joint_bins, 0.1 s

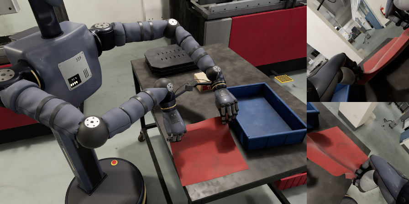R joints 76 -2 -91 81 -127 98 -63, 509 94 938, -14 13 -98, 81 -55 -19, 0, tips 17 32 123, 19 47 124, 4 45 125, -12 47 122, -27 49 109. L joints 84 55 -113 77 -2 23 79, 647 265 945, 33 -29 -90, -57 70 -44, 0, tips 16 -39 125, 23 -52 126, 3 -47 126, -13 -47 121, -27 -49 110. Torso joints 747. Camera 810 -461 1616, -46 64 -61, 84 54 -8

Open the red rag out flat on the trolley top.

123 130 132 127 133 122 126 0 128 128 128 128 128 128 128 128 128 128 128 128 128 128 128 122 132 132 129 130 129 122 0 128 128 128 128 128 128 128 128 128 128 128 128 128 128 128 128
